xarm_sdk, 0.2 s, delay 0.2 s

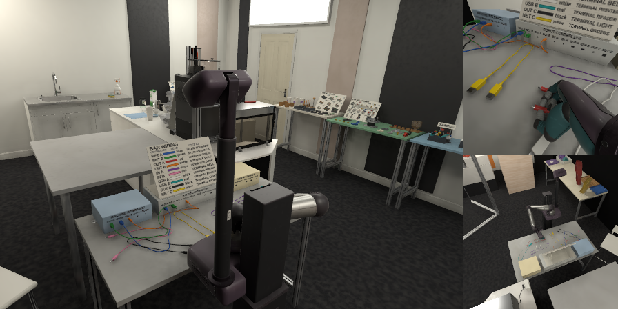R 362 -243 -3, -4 47 -88, 100 9 0, 0, tips 17 35 106, 19 56 107, 6 44 69, -10 40 61, -21 39 55. Base. Camera -661 619 901, 73 -59 -34, -62 -79 4
arm.set_servo_cartesian([362.4, -243.1, -3.0, -179.9, -28.1, 95.1])
arm.set_gripper_position(0)
arm.move_thumb(17.2, 34.8, 105.8)
arm.move_index(18.6, 55.9, 107.5)
arm.move_middle(6.5, 43.7, 68.5)
arm.move_ring(-9.9, 40.0, 61.0)
arm.move_little(-20.6, 39.2, 55.0)
base.move(0.0, 0.0, 0.0)

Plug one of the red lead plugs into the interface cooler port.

arm.set_servo_cartesian([362.3, -241.9, 15.5, -179.9, -28.1, 95.2])
arm.move_thumb(17.9, 42.2, 102.1)
arm.move_index(19.9, 48.1, 103.3)
arm.move_middle(6.5, 43.7, 64.1)
arm.move_ring(-9.9, 41.1, 57.5)
arm.move_little(-20.7, 40.2, 52.3)
